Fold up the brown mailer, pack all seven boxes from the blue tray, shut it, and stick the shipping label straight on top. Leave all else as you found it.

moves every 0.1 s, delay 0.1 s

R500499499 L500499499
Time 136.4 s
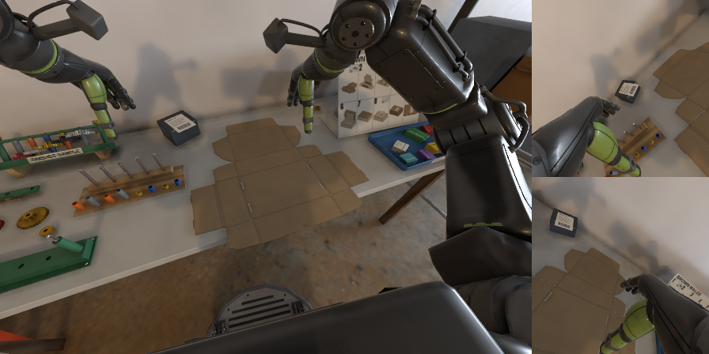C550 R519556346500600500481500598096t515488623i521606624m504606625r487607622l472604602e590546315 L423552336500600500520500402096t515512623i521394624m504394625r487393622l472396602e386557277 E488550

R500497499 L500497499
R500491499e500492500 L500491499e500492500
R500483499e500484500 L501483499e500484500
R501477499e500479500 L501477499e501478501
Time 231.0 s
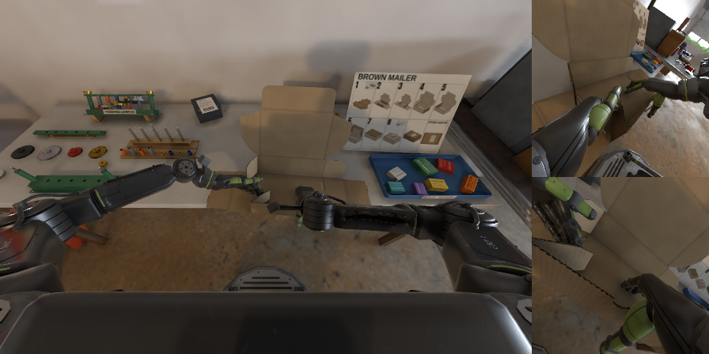C555 R527643317500600499510501600096t515488623i521605624m504606625r487607622l472603603e602593282 L488631316557549434436476427000t556396574i521390623m504393625r487393622l471396602e389585282 E500555

L505499495501505500500i504504502
Rm501488503 L504499496500504500500i502506502
L503499497500503500500i499506502
Li495506502
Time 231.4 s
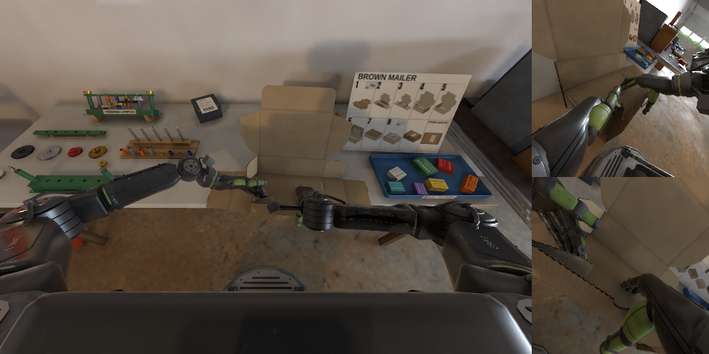C555 R527643317500600499510501600096t515488623i521605624m504606625r487607622l472603603e602593282 L490631314553549431431476431000t556396574i524395624m504393625r487393622l471396602e391586283 E500555

Rt500500499m500488502 Li493506502
Li493506501
Rt500501499 Li496502500
Rt500502501 Li500499500
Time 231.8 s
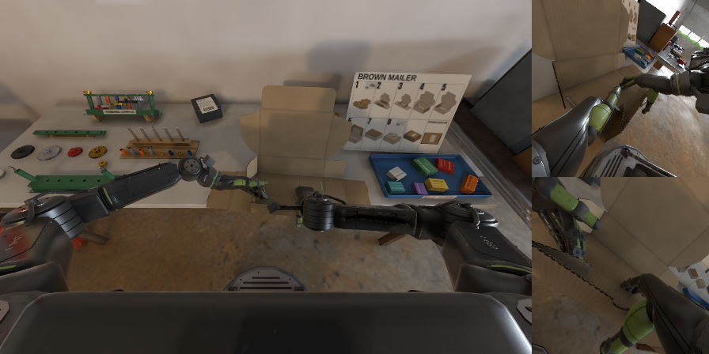C555 R527643317500600499510501600096t515489622i521605624m504606625r487607622l472603603e602593282 L490631314553549431431477431000t556396574i516400625m504393625r487393622l471396602e391586283 E500555

Rt500503501 Li506500501
Rt500503501 L500500499i507499500
L501500498i508496499
L501499498i507494498
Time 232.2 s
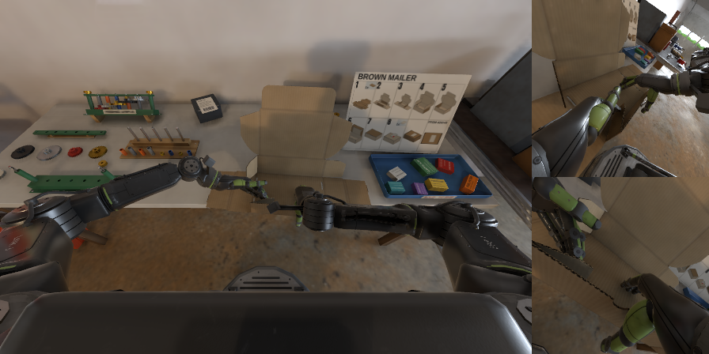C555 R527643317500600499510501600096t515492623i521605624m504606625r487607622l472603603e602593282 L490631314553549431431477431000t556396574i523397625m504393625r487393622l471396602e391586283 E500555

Rm501489502 Li504497499
L500499500i498500500
Li492505502
hold
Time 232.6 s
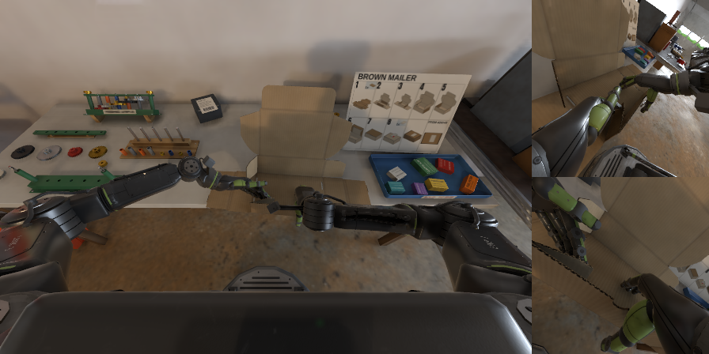C555 R527643317500600499510501600096t515492623i521605624m504606625r487607622l472603603e602593282 L489631313553549431431477431000t556396574i523395624m504393625r487393622l471396602e391586283 E500555

Rm500489503 Li493506501
Li495501500
Rt501500500 Li498494498
Li504491497
